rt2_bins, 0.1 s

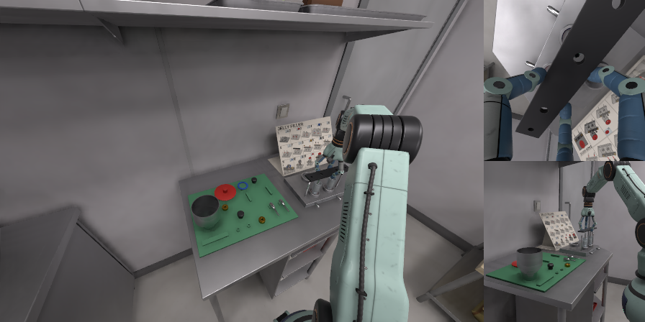R 356 -473 167, 0 0 -100, 99 -17 0, 57, tips 0 -33 148, 32 21 147, -32 21 148. Base. Camera 48 167 665, 70 -39 -60, -49 -87 0

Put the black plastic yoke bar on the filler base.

0 128 128 127 128 128 128 179 128 128 128 128 128 128 128 128 128 128 128 128
